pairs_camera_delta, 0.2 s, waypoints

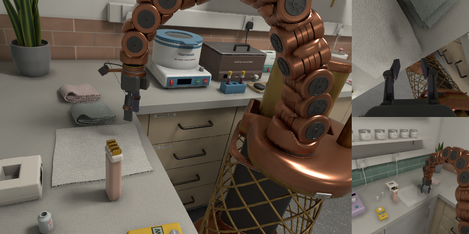R -139 -15 794, -13 86 49, 19 -47 86, 51. Camera 472, 13 -86 -49

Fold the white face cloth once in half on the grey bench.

position x=-4 y=+12 z=+39 rotation rx=-1.4 ry=+10.4 rz=+6.0 grip=-12
